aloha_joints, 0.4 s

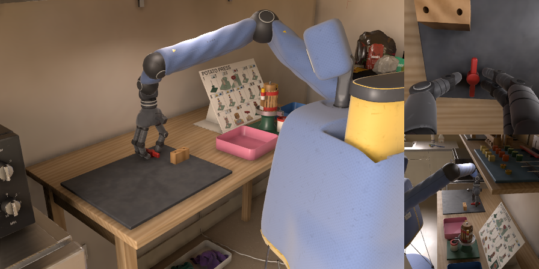R joints 127 -17 -106 84 -66 38 83, 599 386 35, 0 0 -100, -36 93 0, 43, tips 0 -33 176, 15 32 178, -15 32 178. Torso joints 395. Base. Camera -702 816 645, 83 -41 -37, -45 -90 0
[2.217, -0.293, -1.851, 1.460, -1.150, 0.661, 1.445, 0.28, 0.000, -0.033, 0.176, 0.015, 0.032, 0.178, -0.015, 0.032, 0.178, 0.395, 0.000, 0.000, 0.000]

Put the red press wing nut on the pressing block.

[2.217, -0.293, -1.851, 1.460, -1.150, 0.661, 1.445, 0.19, 0.000, -0.027, 0.176, 0.015, 0.025, 0.177, -0.015, 0.023, 0.178, 0.395, 0.000, 0.000, 0.000]
